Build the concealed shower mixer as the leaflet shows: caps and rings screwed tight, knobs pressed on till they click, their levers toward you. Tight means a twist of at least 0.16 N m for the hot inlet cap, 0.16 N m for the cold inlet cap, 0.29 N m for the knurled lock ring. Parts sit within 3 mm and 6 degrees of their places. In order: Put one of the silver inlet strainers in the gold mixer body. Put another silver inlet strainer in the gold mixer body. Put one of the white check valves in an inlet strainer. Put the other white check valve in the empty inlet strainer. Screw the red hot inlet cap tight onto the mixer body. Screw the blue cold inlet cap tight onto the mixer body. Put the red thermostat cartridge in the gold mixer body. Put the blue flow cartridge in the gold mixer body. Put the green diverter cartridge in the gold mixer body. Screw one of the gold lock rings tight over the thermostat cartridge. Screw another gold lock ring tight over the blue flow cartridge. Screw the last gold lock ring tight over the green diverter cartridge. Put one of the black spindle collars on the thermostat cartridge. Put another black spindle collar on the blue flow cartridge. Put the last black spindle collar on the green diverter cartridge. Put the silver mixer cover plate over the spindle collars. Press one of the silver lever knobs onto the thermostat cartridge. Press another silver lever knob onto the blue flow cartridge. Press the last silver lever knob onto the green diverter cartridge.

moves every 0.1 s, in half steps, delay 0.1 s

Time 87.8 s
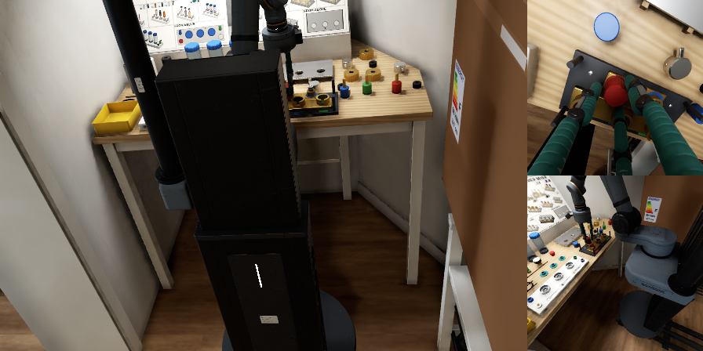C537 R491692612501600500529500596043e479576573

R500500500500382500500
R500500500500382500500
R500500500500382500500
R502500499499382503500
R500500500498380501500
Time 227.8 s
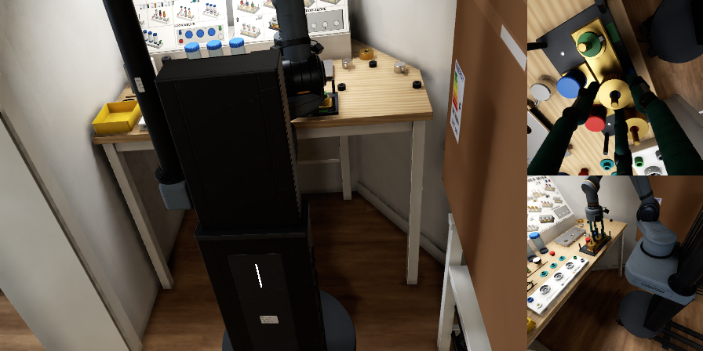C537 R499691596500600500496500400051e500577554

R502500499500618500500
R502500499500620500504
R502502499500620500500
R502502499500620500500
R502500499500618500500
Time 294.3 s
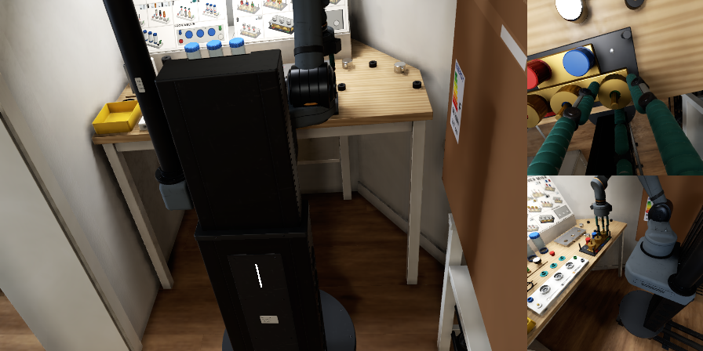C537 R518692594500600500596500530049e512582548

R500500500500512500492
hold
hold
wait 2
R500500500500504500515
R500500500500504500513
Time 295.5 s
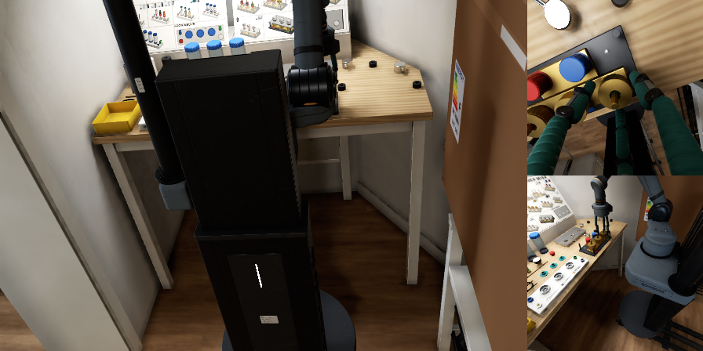C537 R518692594500600500598500522062e512582548

R501484497
R502466499
R506446501500498500500
R513442516500496500482
R523452535498492501500
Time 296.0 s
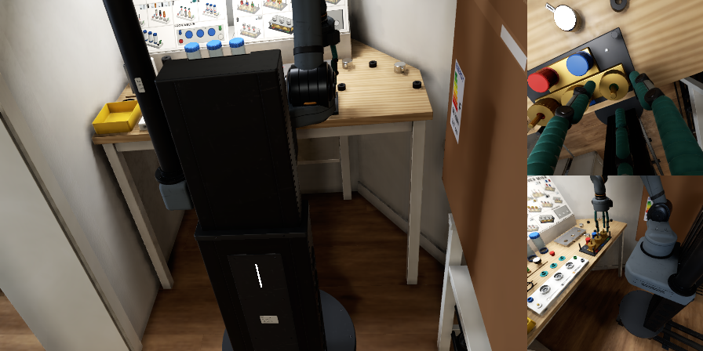C537 R519681595500600501597500523061e512578544

R536472558497488499500
R549490578499484498500
R555500586500482500500e529546572
R555506583500482500500
R547518567502486499500
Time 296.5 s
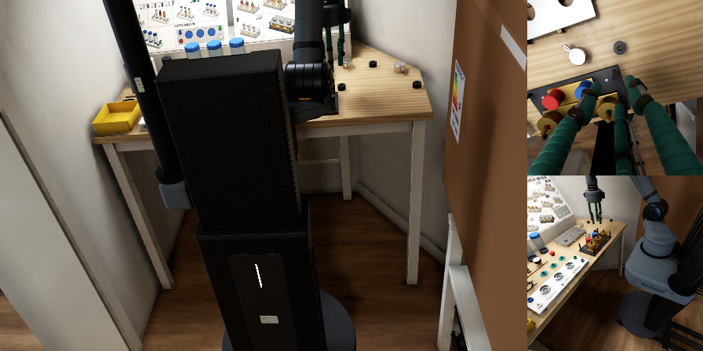C537 R532678614499600499593501536044e517587561

R534534552502490499500
R521550532502494499500
R509562513
R501558502
R500542500
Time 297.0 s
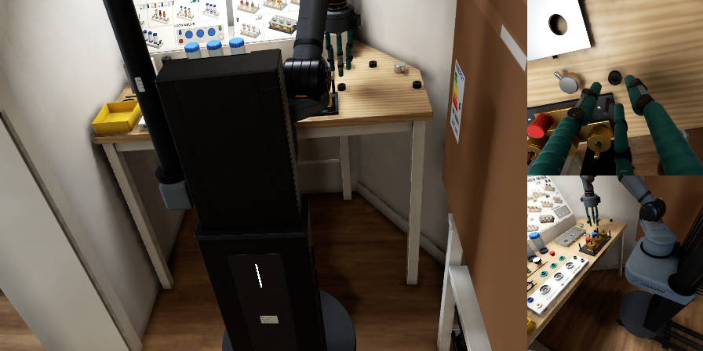C537 R537691622499600499591501541044e521596570

R500522500
R500510500
hold
hold
R500510500
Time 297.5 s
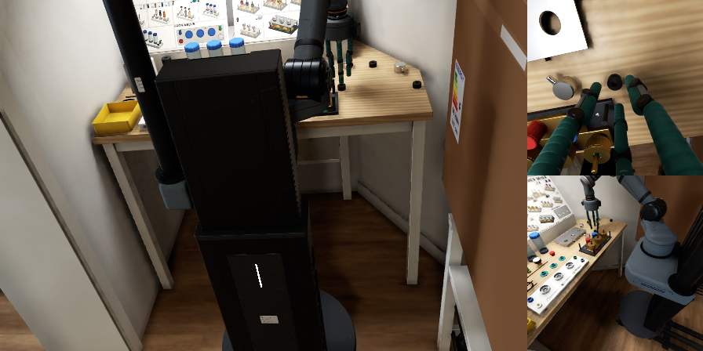C537 R537694622500600500591500541044e521597570

R500522500
R501532502
R501538502
R501530502
R501516502
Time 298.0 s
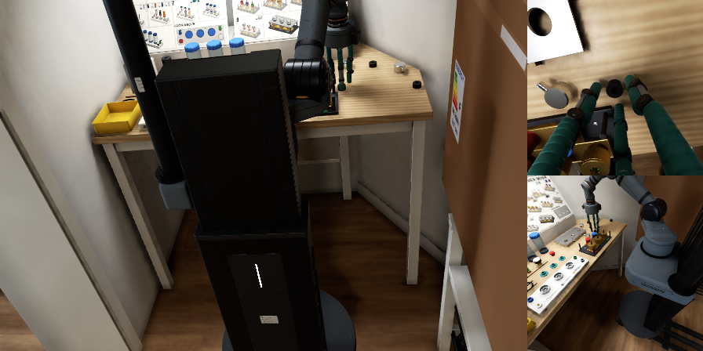C537 R537702622500600499591501541044e522601572

hold
R500502500
R500500500502500499478
R500500500
R500500500
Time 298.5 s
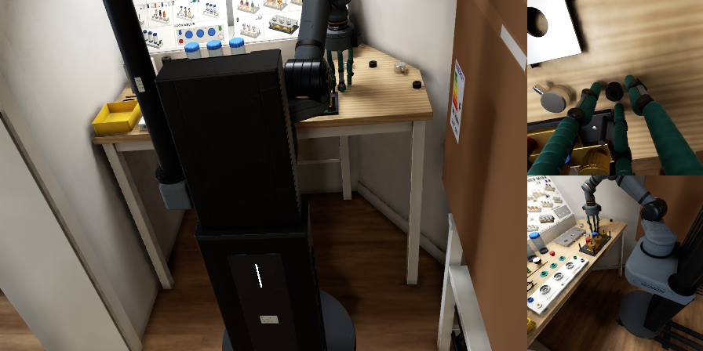C537 R537702622500600500591500541038e522601572

hold
hold
hold
hold
hold
R500490500
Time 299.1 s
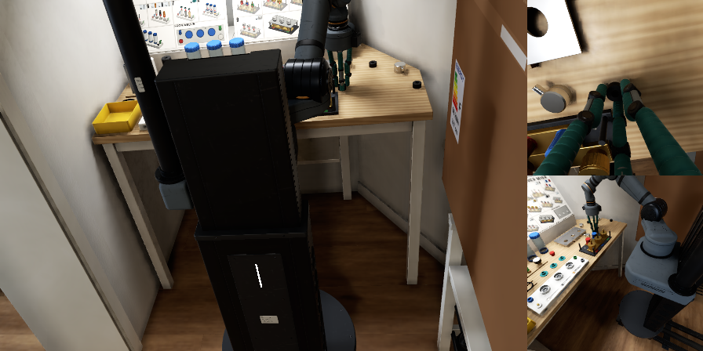C537 R537702622500600500591500541026e522601572

R499478498
R499458498
R496442498
R485436496
R468442488
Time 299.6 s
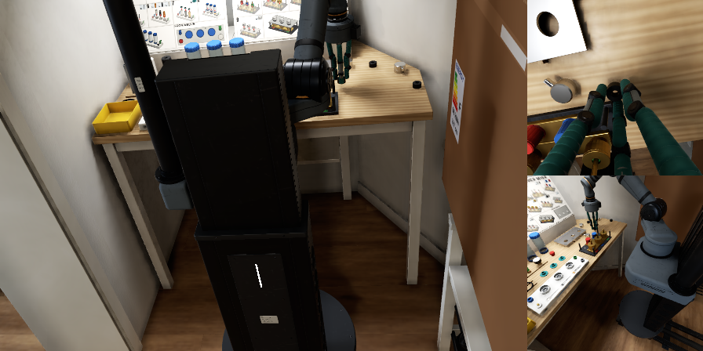C537 R536692622500600501591499541026e520594569

R444456477
R423470467e462470465
R412478462
R407482461
R404482460
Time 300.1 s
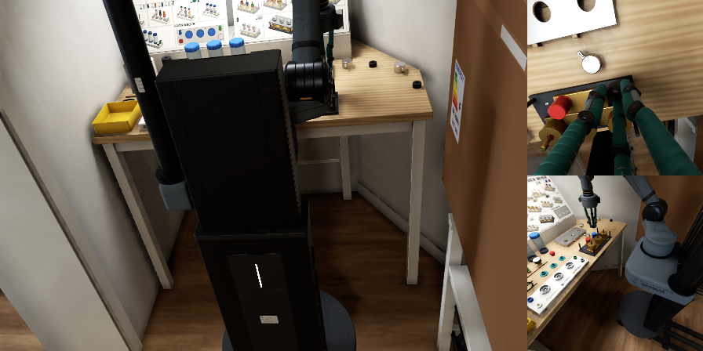C537 R518682614501600501591499541026e509585558

R406482459
R406482459
R405482462497500502500
R407482468
R411488470
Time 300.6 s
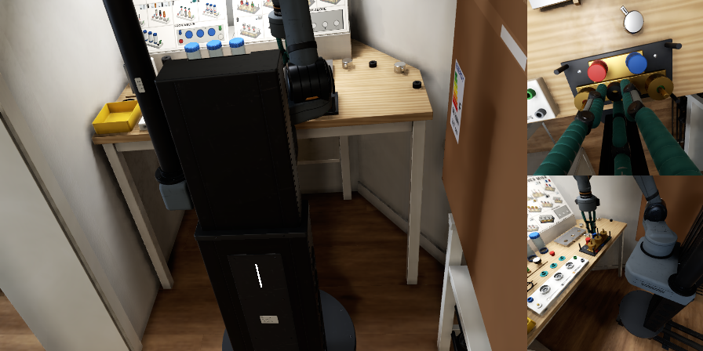C537 R493677603501600501591499541026e498578549

R430498477
R453508483
R478512493
R494512499
R500508500
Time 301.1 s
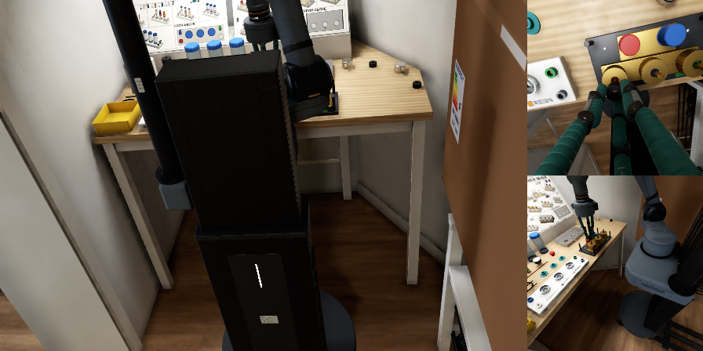C537 R479678598500600500591500541026e494577549

hold
hold
hold
R501502502
R504504502
R505508504
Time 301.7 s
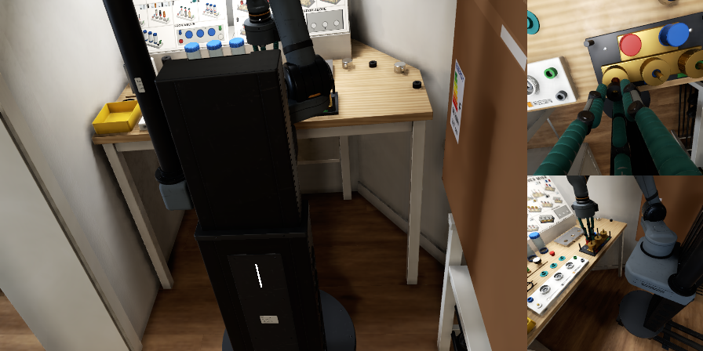C537 R479679598500600500591500541026e494577549

R504510502
R501510502
R500500500
hold
hold
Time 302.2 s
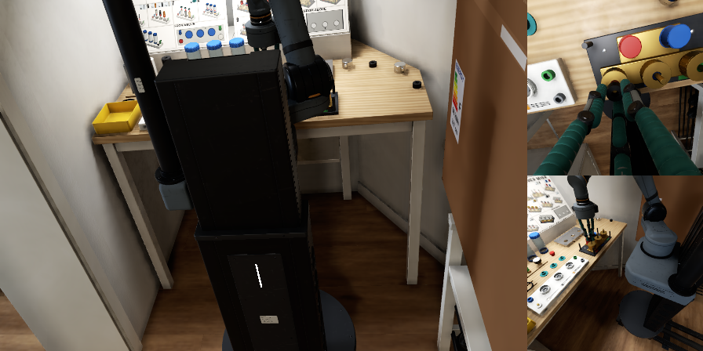C537 R480680599500600500591500541026e494577549

hold
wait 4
R498502501
R497504499
R496504498
R498504497
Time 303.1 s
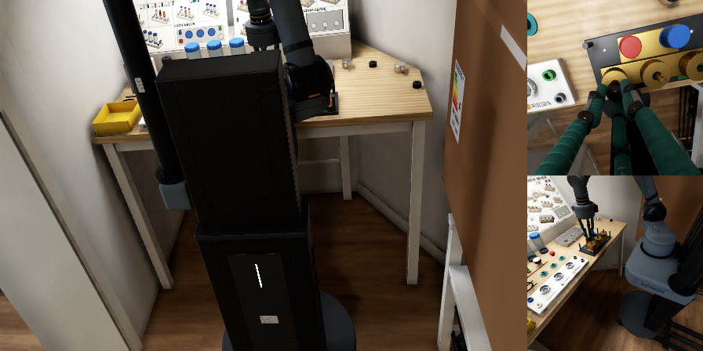C537 R479681599500600500591500541026e494578550

R501504497
R502504499
R503504501
R503504501
R502504503
